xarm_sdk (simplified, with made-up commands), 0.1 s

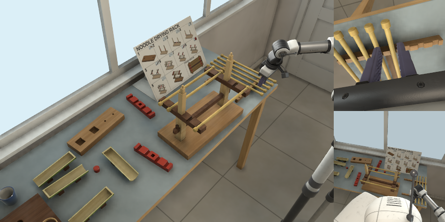R 645 -5 95, 16 6 -99, -33 94 0, 26. Base. Camera -162 963 1100, 61 -32 -72, -47 -88 0
arm.set_servo_cartesian([644.5, -5.4, 94.7, 179.9, 9.8, -160.9])
arm.set_gripper_position(199)
base.move(0.0, 0.0, 0.0)

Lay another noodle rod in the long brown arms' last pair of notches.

arm.set_servo_cartesian([647.9, -4.0, 93.7, 179.9, 9.9, -161.0])
base.move(-0.1, 0.1, 0.0)
